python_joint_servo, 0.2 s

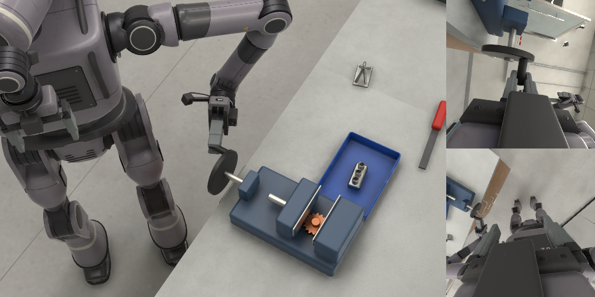R joints 122 -2 -72 71 -63 114 -95, 338 37 445, 0 0 -100, 0 -100 0, 94. L joints 24 88 -119 118 -111 -91 -117, 225 354 101, 94 -32 13, -10 9 99, 18. Torso joints 435. Camera 1112 306 1507, -53 4 -85, 21 97 -9
right.servo_j([2.130, -0.042, -1.249, 1.241, -1.091, 1.987, -1.661])
right.gripper.move(0.094)
left.servo_j([0.423, 1.529, -2.074, 2.060, -1.939, -1.594, -2.040])
left.gripper.move(0.018)
torso.move(0.435)

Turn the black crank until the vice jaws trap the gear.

right.servo_j([2.130, -0.044, -1.250, 1.234, -1.092, 1.989, -1.667])
left.servo_j([0.413, 1.494, -2.077, 2.022, -1.916, -1.590, -2.046])
left.gripper.move(0.015)
